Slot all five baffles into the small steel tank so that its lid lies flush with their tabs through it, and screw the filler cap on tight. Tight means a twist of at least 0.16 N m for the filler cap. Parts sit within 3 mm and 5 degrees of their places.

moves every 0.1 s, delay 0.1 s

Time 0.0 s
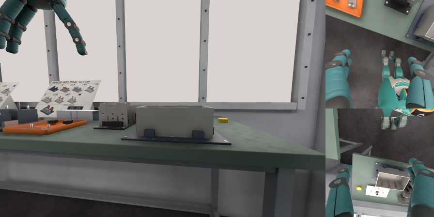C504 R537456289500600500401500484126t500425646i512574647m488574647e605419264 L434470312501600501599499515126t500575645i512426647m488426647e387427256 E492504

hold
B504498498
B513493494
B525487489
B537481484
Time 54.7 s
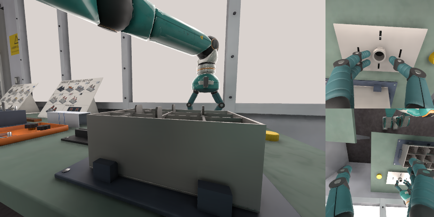C504 R563456271500600500402500518126t500425646i512574647m488574647e615422223 L537516346500600500595500469040t500529645i512472647m488472646e472453309 E511504

L500507500i500499500
hold
hold
hold
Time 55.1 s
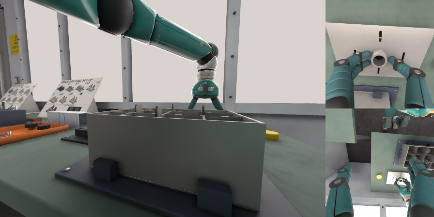C504 R563456271500600500402500518126t500425646i512574647m488574647e615422224 L537520346500600500595500469040t500529646i512472646m488472647e473453309 E511504

Lt500495500i500505500m500505500
L500501500
Lt500495500m500505500
Lt500495500i500504500m500505500
Lt500499500i500501500m500505500
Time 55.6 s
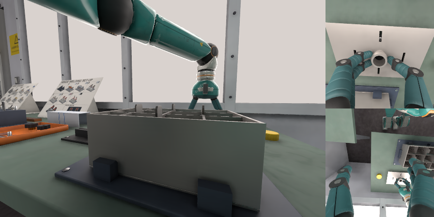C504 R563456271500600500402500518126t500425646i512574647m488574647e615422224 L537520346500600500595500469031t500525646i512476646m488476647e473454309 E511504

Li500499500m500505500
Lt500493498i500505499m500504499
Lt500481493i500514496m500512496
Lt500476490i500517494m500516494
hold
L500498501i500517494m500516494
L500491501
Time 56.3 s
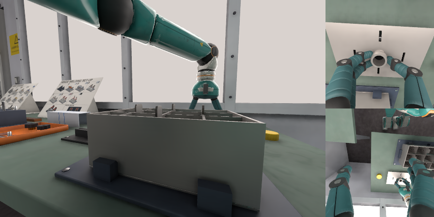C504 R563456271500600500402500518126t500425646i512574647m488574647e615422224 L537521346500600500595500469026t500522645i512477646m488479646e473454309 E511504

L500480501t500477491i500519494m500517494
L500465500t500474489i500521493m500519493
L499453498t500472486i500523491m500521491
L496450494t500471486i500525490m500522491
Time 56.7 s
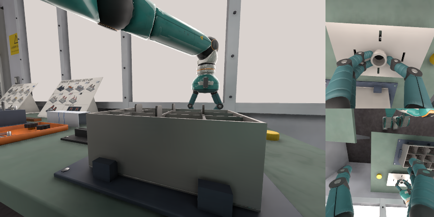C504 R563456271500600500402500518126t500425646i512574647m488574647e615422223 L537513346500600500595500469026t500521645i512477647m488480646e473450308 E511504

L492454488
L485464479
L479473470
L474484463
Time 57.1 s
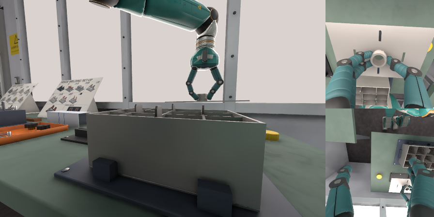C504 R563456271500600500402500518126t500425646i512574647m488574647e615422223 L534496342500600501595500468025t500521645i512477647m488480646e467439306 E511504

L472493460e460479498
L471497459e463481496
L471498459e465484494
L471499459e467487493
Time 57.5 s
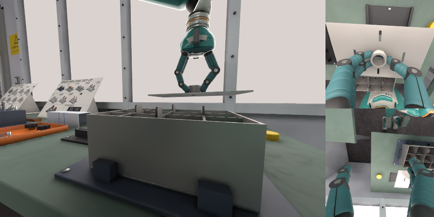C504 R562456271500600500402500518126t500425646i512574647m488574647e615422223 L523491326500600501595501468025t500521645i512477647m488480646e449430305 E511504

L471498459e469490493
L472497460e471490491
L474499462e475491491
L481504473e484496495
